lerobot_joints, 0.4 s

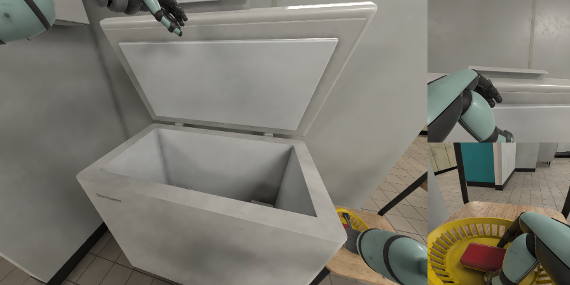R joints 62 34 -116 48 -151 48 -9, 649 -478 473, 57 -1 -82, -1 -100 0, 27, tips 16 17 125, 15 74 125, 6 43 74, -10 40 66. L joints 150 56 -121 91 110 -31 50, 616 251 1253, 47 -65 -60, -85 -16 -50, 52, tips 15 -13 125, 21 -80 126, 4 -80 125, -13 -81 121. Torso joints 222. Camera 133 24 1191, 83 23 -52, 26 -97 0
{"right_j1.pos": 61.6, "right_j2.pos": 34.0, "right_j3.pos": -116.3, "right_j4.pos": 47.7, "right_j5.pos": -150.7, "right_j6.pos": 47.9, "right_j7.pos": -8.7, "right_grip.pos": 28, "right_thumb_x.pos": 16.0, "right_thumb_y.pos": 16.7, "right_thumb_z.pos": 124.5, "right_index_x.pos": 15.2, "right_index_y.pos": 74.3, "right_index_z.pos": 125.4, "right_middle_x.pos": 6.2, "right_middle_y.pos": 43.4, "right_middle_z.pos": 74.3, "right_ring_x.pos": -10.1, "right_ring_y.pos": 40.2, "right_ring_z.pos": 66.1, "left_j1.pos": 149.9, "left_j2.pos": 56.2, "left_j3.pos": -121.0, "left_j4.pos": 90.8, "left_j5.pos": 109.6, "left_j6.pos": -30.9, "left_j7.pos": 50.5, "left_grip.pos": 54, "left_thumb_x.pos": 14.9, "left_thumb_y.pos": -13.1, "left_thumb_z.pos": 124.8, "left_index_x.pos": 21.1, "left_index_y.pos": -80.2, "left_index_z.pos": 125.6, "left_middle_x.pos": 3.6, "left_middle_y.pos": -80.0, "left_middle_z.pos": 125.0, "left_ring_x.pos": -12.6, "left_ring_y.pos": -80.9, "left_ring_z.pos": 121.4, "t1.pos": 222.1}

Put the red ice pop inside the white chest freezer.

{"right_j1.pos": 62.5, "right_j2.pos": 35.2, "right_j3.pos": -116.4, "right_j4.pos": 50.2, "right_j5.pos": -151.0, "right_j6.pos": 49.0, "right_j7.pos": -8.7, "right_grip.pos": 11, "right_thumb_x.pos": 16.1, "right_thumb_y.pos": 35.2, "right_thumb_z.pos": 120.8, "right_index_x.pos": 17.1, "right_index_y.pos": 54.5, "right_index_z.pos": 120.5, "right_middle_x.pos": 6.2, "right_middle_y.pos": 43.4, "right_middle_z.pos": 71.7, "right_ring_x.pos": -10.1, "right_ring_y.pos": 40.2, "right_ring_z.pos": 63.6, "left_j1.pos": 149.9, "left_j2.pos": 56.3, "left_j3.pos": -121.0, "left_j4.pos": 90.9, "left_j5.pos": 109.5, "left_j6.pos": -30.9, "left_j7.pos": 50.5, "left_grip.pos": 54, "left_thumb_x.pos": 14.8, "left_thumb_y.pos": -13.2, "left_thumb_z.pos": 124.8, "left_index_x.pos": 21.0, "left_index_y.pos": -79.5, "left_index_z.pos": 125.3, "left_middle_x.pos": 3.7, "left_middle_y.pos": -79.5, "left_middle_z.pos": 125.0, "left_ring_x.pos": -12.8, "left_ring_y.pos": -80.9, "left_ring_z.pos": 121.2, "t1.pos": 222.1}
